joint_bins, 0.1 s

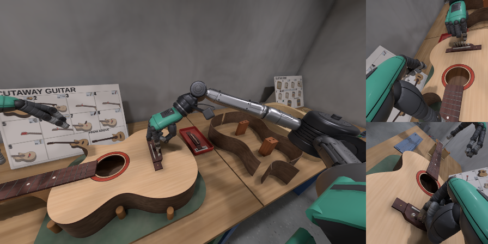R joints 90 64 -75 109 123 -63 -48, 446 -121 1012, 1 20 -98, 5 98 20, 0, tips 21 44 80, 17 47 124, 6 44 74, -10 40 66, -22 39 60. L joints 65 51 -28 105 100 -83 -9, 482 154 1102, -6 -27 -96, -53 82 -20, 96, tips 15 12 123, 21 -106 124, 4 -106 125, -13 -107 122, -28 -104 102. Torso joints 233. Base. Camera 143 -42 1306, 74 -41 -53, -45 -89 6

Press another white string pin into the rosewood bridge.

128 128 128 128 128 128 128 0 128 128 128 128 128 128 128 128 128 128 128 128 128 128 128 128 128 128 128 128 128 128 255 128 128 128 128 128 128 128 128 128 128 128 128 128 128 128 128 128 128 128
